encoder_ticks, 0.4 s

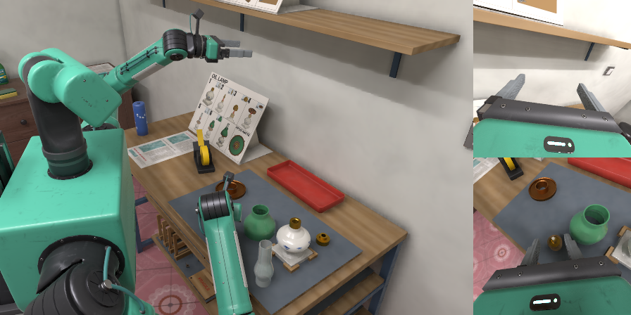R joints 40 3 -64 122 -147 86 17, 393 185 107, 25 65 -72, 93 -36 0, 50. L joints 95 94 -54 128 61 -57 -134, 511 472 523, 99 6 -12, 6 -100 0, 110. Torso joints 581. Camera 220 -636 821, 21 83 -52, 97 -24 1
2500,2080,1325,3436,374,3030,2247,50,3127,3119,1431,3505,2738,1395,528,110,581

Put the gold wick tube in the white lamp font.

2474,2082,1307,3396,347,2982,2224,50,3127,3119,1431,3505,2738,1395,528,110,580
